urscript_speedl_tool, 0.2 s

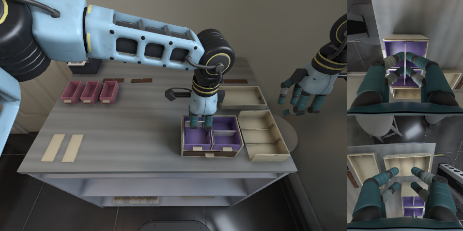R 335 361 308, -1 100 0, -4 -1 -100, 24, tips 19 -20 131, 19 20 131, -19 20 131, -19 -20 131. L 70 396 276, 0 100 0, 2 0 100, 0, tips 19 7 130, 19 -7 130, -19 -7 130, -19 7 130. Base. Head 0 53. Camera 528, 0 80 60, 100 0 0

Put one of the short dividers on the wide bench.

speedl(in_tool([0.000, 0.000, 0.000, 0.00, 0.00, 0.00]), a=5) # right
rq_move(200) # right
set_thumb([0.000, 0.000, 0.000]) # right
set_index([0.000, 0.000, 0.000]) # right
set_middle([0.000, 0.000, 0.000]) # right
set_ring([0.000, 0.000, 0.000]) # right
speedl(in_tool([0.077, 0.016, -0.060, 0.00, 0.00, 0.00]), a=5) # left
rq_move(254) # left
set_thumb([0.000, 0.000, 0.000]) # left
set_index([0.000, 0.000, 0.000]) # left
set_middle([0.000, 0.000, 0.000]) # left
set_ring([0.000, 0.000, 0.000]) # left
set_base([0.000, 0.000, 0.00])
set_head([0.00, 0.00])
